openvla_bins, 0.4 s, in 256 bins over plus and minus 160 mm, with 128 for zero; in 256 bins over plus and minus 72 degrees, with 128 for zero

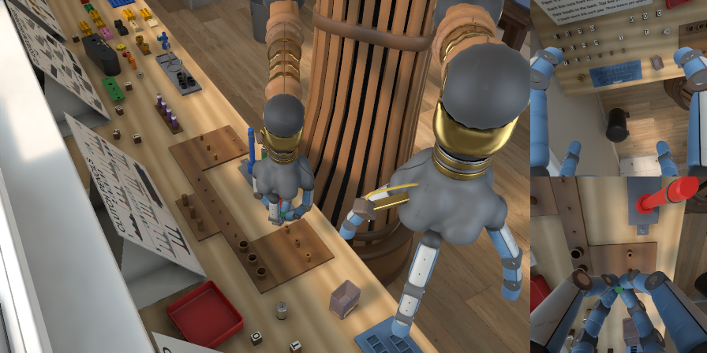R 40 83 1175, 1 70 71, 94 23 -25, 9, tips 0 -13 178, 14 0 178, 0 16 178, -15 0 178. L 216 110 695, 2 69 72, -89 -31 33, 195, tips 0 110 179, 110 0 179, 0 -110 179, -110 0 179. Camera 1020, -2 -70 -72

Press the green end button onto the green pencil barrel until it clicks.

114 54 138 128 127 127 0 128 128 128 128 128 128 128 128 128 128 128 128 128 128 128 128 128 128 255 128 128 128 128 128 128 128 128 128 128 128 128
